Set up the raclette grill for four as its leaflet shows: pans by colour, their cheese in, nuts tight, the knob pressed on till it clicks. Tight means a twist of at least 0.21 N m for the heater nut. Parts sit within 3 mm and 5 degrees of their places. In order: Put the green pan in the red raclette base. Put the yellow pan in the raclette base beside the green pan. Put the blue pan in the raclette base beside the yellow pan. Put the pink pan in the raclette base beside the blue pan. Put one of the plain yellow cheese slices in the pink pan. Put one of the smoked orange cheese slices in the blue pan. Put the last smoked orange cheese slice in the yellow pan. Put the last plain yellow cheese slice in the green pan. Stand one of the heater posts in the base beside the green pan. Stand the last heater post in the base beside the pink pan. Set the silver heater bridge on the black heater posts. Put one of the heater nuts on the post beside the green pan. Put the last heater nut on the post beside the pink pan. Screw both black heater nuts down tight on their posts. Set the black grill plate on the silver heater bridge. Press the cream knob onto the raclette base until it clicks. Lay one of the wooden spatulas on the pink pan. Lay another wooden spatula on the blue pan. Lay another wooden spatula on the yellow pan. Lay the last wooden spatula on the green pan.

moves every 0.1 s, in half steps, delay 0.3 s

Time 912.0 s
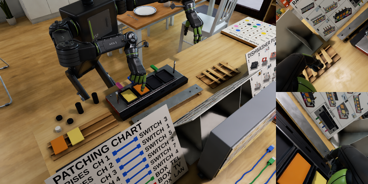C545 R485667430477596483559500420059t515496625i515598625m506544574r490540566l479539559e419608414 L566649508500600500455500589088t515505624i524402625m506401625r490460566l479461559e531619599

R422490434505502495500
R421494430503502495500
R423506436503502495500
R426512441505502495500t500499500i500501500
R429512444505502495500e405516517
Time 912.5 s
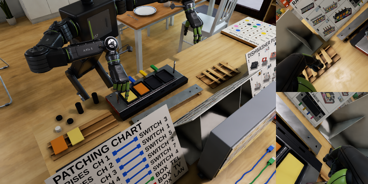C545 R466664413482598488558501419061t515495625i515598625m506544574r490540566l479539559e390609407 L566649508500600500455500589088t515505624i524402625m506401625r490460566l479461559e531619599

R429508444502502493500
R427508443502502493500
R425510443503502495500
R422510440503502495500
R424508440502502493500
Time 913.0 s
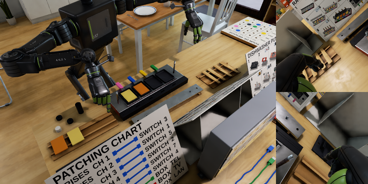C545 R446667397487599491557500418062t515494625i515599625m506544574r490540566l479539559e362615410 L566648507500600500455500589088t515505624i524402625m506401625r490460566l479461559e531619599

R424508441504502493500
R425508443505502495500
R424510441503502495500
R424512441502502493500
R425512443502500493500
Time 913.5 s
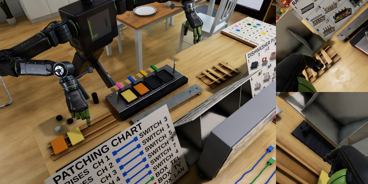C545 R426670381492600495556500417062t515494625i515599625m506544574r490540566l479539559e341621420 L566648507500600500455500589088t515505624i524402625m506401625r490460566l479461559e531619599

R425512443503500495500t500499500i500501500e474512528
R427510443503502495500e482514519
R439508450503502495500
R455506462501502496500
R473504478
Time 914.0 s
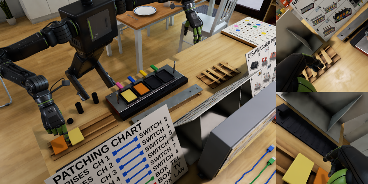C545 R406673365497600498555500417063t515494625i515600625m506544574r490540566l479539559e331624429 L566648507500600500455500589088t515505624i524402625m506401625r490460566l479461559e531619598

R490500492
R498498501500500500500
hold
hold
R502526501500496500500
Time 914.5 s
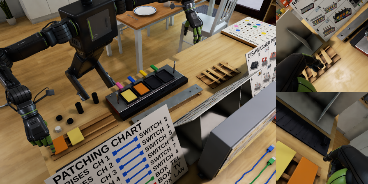C545 R396676356500600500554500416064t515493625i515600625m506544574r490540566l479539559e330625431 L566648507500600500455500589088t515505624i524402625m506401625r490460566l479461559e531619598

R504552499500494500500
R501550498
R501530498
R501514502
hold
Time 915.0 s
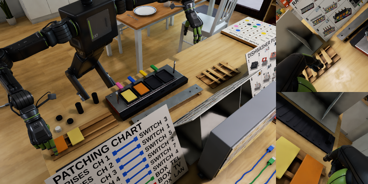C545 R397683355500600501556500417064t515493625i515600625m506544574r490540566l479539559e330625430 L566648507500600500455500589088t515505624i524402625m506401625r490460566l479461559e531619598

hold
Rt500504500i500496500
R500496500t500510500i500490500
Rt500510500i500490500
Rt500499500i501500500
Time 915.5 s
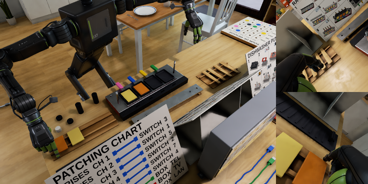C545 R397686355500600500556500417063t515493625i515600625m506544574r490540566l479539559e331624429 L566648507500600500455500589088t515505624i524402625m506401625r490460566l479461559e531619598

R499498502t500505501i501495501m500500499r500500499l500500499
Rt500512501i501488501m500500497r500500497l500500497
Rt500518500i500482500
Rm500500497r500500497l501500497
Ri501484500m500500497r500500497l501501498
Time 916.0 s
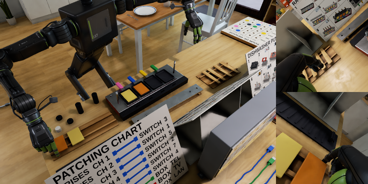C545 R397686355501600500556500417051t515501625i515591626m506544573r490540565l479539559e331624429 L566648507500600500455500589088t515505624i524402625m506401625r490460566l479461559e531619598

Rt501516500m500500497l501501498
Rm500500497r500500497l500500498
Rm500500497l500500498
Rm500500497r500501497l500500498
R501496504
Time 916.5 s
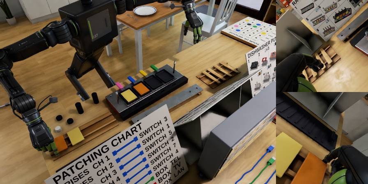C545 R397686355500600500556500417049t515502625i515590626m506544568r490540561l479540555e331624429 L566648507500600500455500589088t515505624i524402625m506401625r490460566l479461559e531619598

R503496505m500500497r500501498l500501498
hold
hold
Rm500501499r499501499l500501500
hold
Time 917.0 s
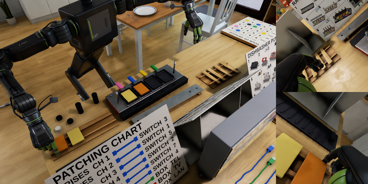C545 R397686355501600500556500417049t515502625i516590626m506544564r490541557l479540552e331624429 L566648507500600500455500589088t515505624i524402625m506401625r490460566l479461559e531619598

R501488504
R503474505
R519462518499500502500
R546454540497498505500
R569456556495498505500
R579462562495500505500
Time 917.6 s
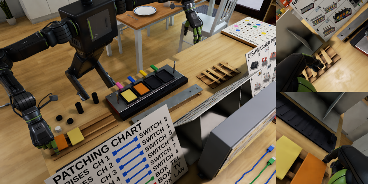C545 R398683356500600500556500417050t515502625i516590626m506545562r490542556l478542551e331624429 L566648507500600500455500589088t515505624i524402625m506401625r490460566l479461559e531619598

R581464563495500505500
R579462564496498507500
R576460567496498507500
R574460567497500505500
R576460569497500505500
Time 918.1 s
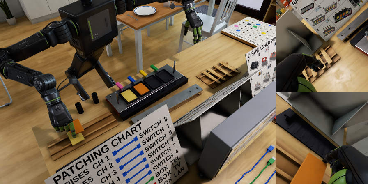C545 R417672370495600496557499418050t515502625i516590626m506545562r490542556l478542551e335623426 L566648507500600500455500589088t515505624i524402625m506401625r490460566l479461559e531619598

R574460567496498507500e568474461
R573458565496498507500e577464461
R572456562495500505500
R570464562497500505500
R570470562498498507500
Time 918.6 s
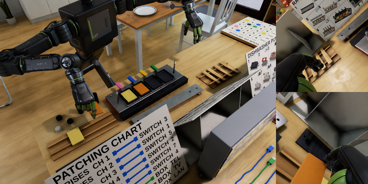C545 R437662388489599492558499419050t515502625i516590626m506545562r490542556l478542551e349618416 L566648507500600500455500589088t515505624i524402625m506401625r490460566l479461559e531619599

R573480563496498507500
R577492571495498505500e615466488
R578506576495498505500e621470497
R580516576496500507500e627482503
R579522572496500507500e625492512
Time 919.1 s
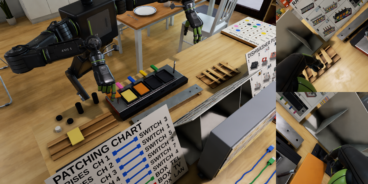C545 R457655405484598488559499419050t515502625i516590626m506545562r490542556l478542551e374609408 L566648507500600500455500589088t515505624i524402625m506401625r490460566l479461559e531619599

R578522566495498505500e620494524
R578522566495498505500e616500531
R578524566497498505500e615502542
R576524567495498505500
R573520563495500505500
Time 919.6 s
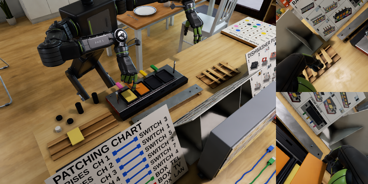C545 R479660424478596483559500419050t515502625i516590626m506545562r490542556l478542551e407604410 L566649508500600500455500589088t515505624i524402625m506401625r490460566l479461559e531619599

R573520565495500505500
R574520567495498505500
R558524553
R529526525
R507522504
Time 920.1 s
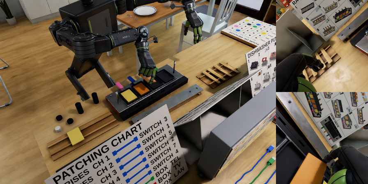C545 R500666442471593479560500420050t515502625i516590626m506545562r490542556l478542551e436606424 L566649508500600500455500589088t515505624i524402625m506401625r490460566l479461559e531619599

hold
hold
hold
hold
R498498501
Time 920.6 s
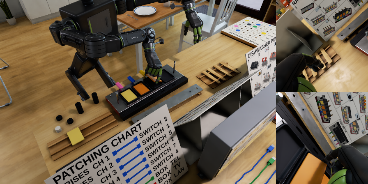C545 R506671447471593478560500420050t515502625i516590626m506545562r490542556l478542551e445611432 L566648507500600500455500589088t515505624i524402625m506401625r490460566l479461559e531619599

hold
R495498497
hold
R496498499
R496498501498500501500e503494505
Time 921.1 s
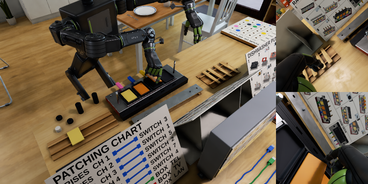C545 R506671447471593478560500420050t515502625i516590626m506545562r490542556l478542551e445611432 L566649508500600500455500589088t515505624i524402625m506401625r490460566l479461559e531619599

hold
R498500499502500499500
R494510493509500494500
R493518489513498488500
R494516491510498491500
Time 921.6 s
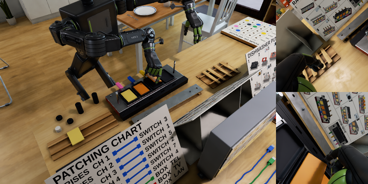C545 R506671447471593477560499420050t515502625i516590626m506545562r490542556l478542551e445610432 L566649508500600500455500589088t515505624i524402625m506401625r490460566l479461559e531619599

R495510495
hold
R498500501
hold
hold
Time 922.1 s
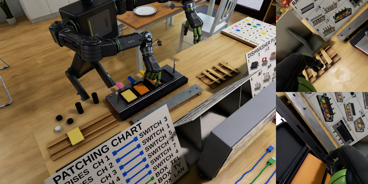C545 R505675445476596484561502421050t515502625i516590626m506545562r490542556l478542551e441613427 L566648507500600500455500589088t515505624i524402625m506401625r490460566l479461559e531619599

Rt501512500i500489500r500501499
R496498501t500504500i500496500r500501500
Rt500499500i500501500r500499500
Rt500497500i500503500r500499500
hold
hold
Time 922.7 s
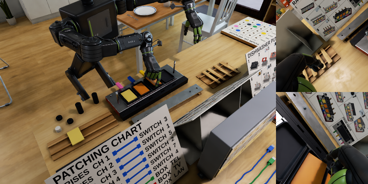C545 R505676445476596484561502421051t515502625i515591626m506545562r490543556l478542551e441613427 L566649508500600500455500589088t515505624i524402625m506401625r490460566l479461559e531619599

Rt500501500
Rt500501500
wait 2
R498496499
R498484499
R498470499t500499500i500501500m500499502r500500501l500499501
R490460494t500498500i500502500m500499506r500498503l500500503
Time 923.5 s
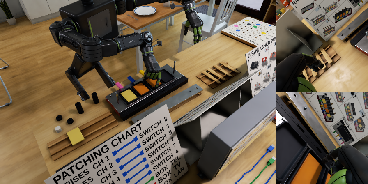C545 R505675445476596484561502421054t515500625i515593626m506545562r490542556l478542551e441613428 L566649508500600500455500589088t515505624i524402625m506401625r490460566l479461559e531619599

R480460487501500498500t500497500i500503500m500498507r500499506l500499504
R461470469t500497500i500503500m500499507r500499504l501497504e459480470
R442484453503502495500m500500506r500500503l501498504e441486458
R434494445503502495500r500500502l501499504e427494451
R433498441503502495500t500499500i500501500r500500502e421502453
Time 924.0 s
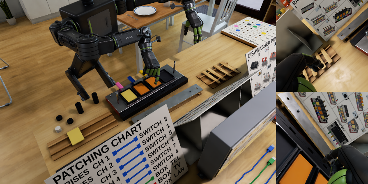C545 R503668443477596484561501421057t515498625i515596626m506543569r490540561l478541555e438609426 L566649508500600500455500589088t515505624i524402625m506401625r490460566l479461559e531619599

R436496445503500495500r500500502e421504459
R436494447503500495500t500499500m500500501r500500502e418504464
R434494447503502497500r500500502e415504469
R432494446503502497500t500499500e410504474
R434492447503502495500e408504479
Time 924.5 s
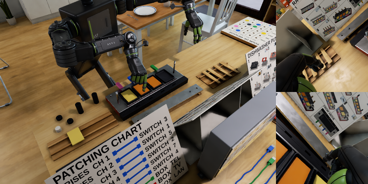C545 R486666429482597487561500420060t515495625i515599626m506543574r490540564l479539559e419608414 L566648508500600500455500589088t515505624i524402625m506401625r490460566l479461559e531619599

R436492447503502495500i500501500e409506485
R431496442505500497500e398510490
R425498435503500495500
R430504440503502495500
R439510450503502495500
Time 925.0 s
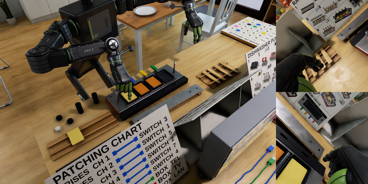C545 R469665414485598490560501420062t515494625i515600626m506543574r490540566l479539559e394609407 L566648508500600500455500589088t515505624i524402625m506401625r490460566l479461559e531619599

R442510453503500495500t500506501i500495501m500500499r500500499l500500499
R438506452503500495500t500503501i500498501r500501500l501500500
R435506449503502495500t500509501i500493501m500500498r500500498l500500499
R432508448503502495500t500496499i500503499m500500501r500500501l500500501
R434510447503502495500m500500501
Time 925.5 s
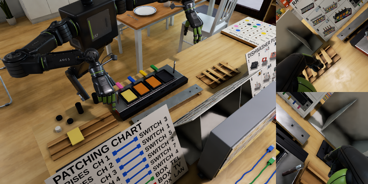C545 R452667399490599493559500419058t515497625i515597626m506543574r490540565l479539559e369614408 L566648508500600500455500589088t515505624i524402625m506401625r490460566l479461559e531619599

R437512449503500495500t500495499
R438512446503500495500t500497499
R436510445503502495500
R434510447503502495500
R435512451
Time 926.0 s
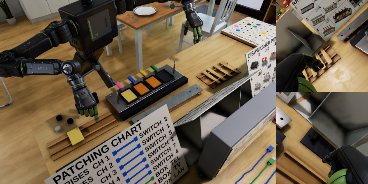C545 R435670385494600496558500419059t515495625i515595627m506543574r490540566l479539560e349619416 L566648507500600500455500589088t515505624i524402625m506401625r490460566l479461559e531619599

R435512451503500495500
R437512450503502495500i500505499
R450508460501502496500
R468504471i500504499e490508511
R486500487
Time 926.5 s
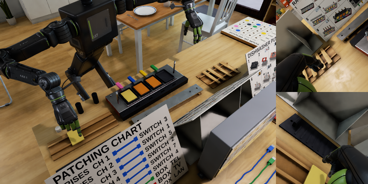C545 R418674370498600499558500418061t515493624i515596627m506543574r490540566l479539560e337622424 L566648507500600500455500589088t515505624i524402625m506401625r490460566l479461559e531619599

R495498497500500500500
hold
hold
hold
hold
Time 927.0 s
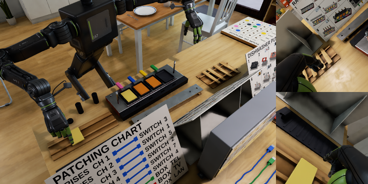C545 R412675365500600500557500418063t515493624i515600625m506543574r490540566l479539560e334623426 L566648507500600500455500589088t515505624i524402625m506401625r490460566l479461559e531620598

R501496504
R502496506
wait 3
R501524504
R501548504500502500500
R501548504
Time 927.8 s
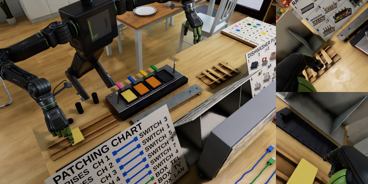C545 R413675365500600500557500418063t515493624i515600625m506543574r490540566l479539560e334623426 L566648507500600500455500589088t515505624i524402625m506401625r490460566l479461559e531620598

R501534502
R501516502
hold
hold
Rt500507500i500496500
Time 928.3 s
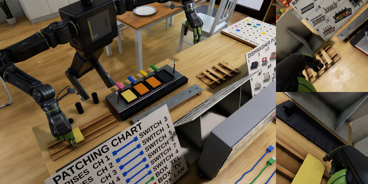C545 R413684366500600500557500418063t515493624i515600625m506543574r490540566l479539560e335623425 L566648507500600500455500589088t515505624i524402625m506401625r490460566l479461559e531620598

R501498502t500512500i500490500
Rt500507500i500490499
Rt500505500i500497499
Rt500505501i500499501
Rt500513501i500492502m500500498r500500498l500500498
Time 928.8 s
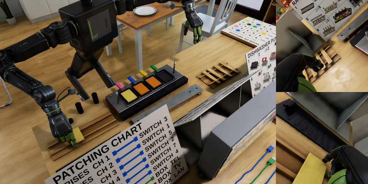C545 R413685366500600500557500418051t515502624i515593626m506543574r490540566l479539560e335623425 L566648507500600500455500589088t515505624i524402625m506401625r490460566l479461559e531620598

Rt501517500i501483501m500500497r500500497l501500497
Rt501517499i501481500m500500497r500500497
Rm500500497r500500497l501501497
Rt501518499m500500497r500500497
Rm500500497r500500497l500500498
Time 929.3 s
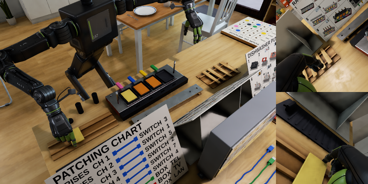C545 R413685366500600500557500418048t515504625i515592626m506543572r490540564l479539558e335623425 L566648507500600500455500589088t515505624i524402625m506401625r490460566l479461559e531620598

Rm500500497r500500497l500500498
hold
R501494502t500518500m500500497r500501497l500501498
R504476507
R513456517m500500497l500501498
R539446539499500502500
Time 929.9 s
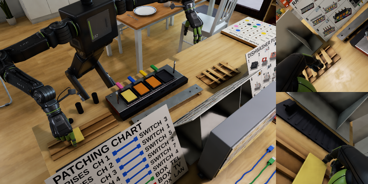C545 R413685366500600500557500418048t515504624i515591626m506544567r490540559l479540554e335623425 L566648507500600500455500589088t515505624i524402625m506401625r490460566l479461559e531620598

R565442559497500505500m500501498r500501499l500501499
R580442566496498507500
R582444565496498507500e554482461
R577450564496500507500m500501500r499501499
R575452565496500507500
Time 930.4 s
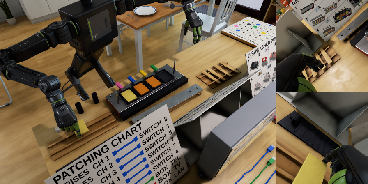C545 R421675373498600499557500418048t515504625i515591626m506544563r490541557l478541551e337622423 L566648507500600500455500589088t515505624i524402625m506401625r490460566l479461559e531620598

R575450565495498505500
R577446564495498505500e588452466
R580448566496500507500
R582454567496500507500
R584480575496498507500
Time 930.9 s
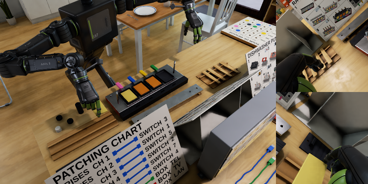C545 R442661390492599494557500418049t515504625i515591626m506545563r490542556l478542551e355618413 L566649507500600500455500589088t515505624i524402625m506401625r490460566l479461559e531619599

R583502577496498507500e620468493
R582512575496498507500
R580510574496500507500
R582512575495500505500
R585516577495498505500e627492534
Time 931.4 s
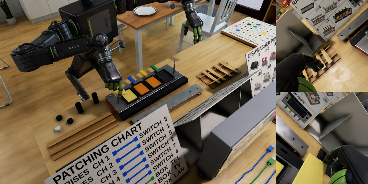C545 R465654409485598490558500419049t515504625i515591626m506545563r490542556l478542551e385606407 L566649508500600500455500589088t515505624i524402625m506401625r490460566l479461559e531619599

R585520577495498505500e624492546
R584522575495498505500
R584524573495498505500
R580524568496498507500
R578520568495500505500
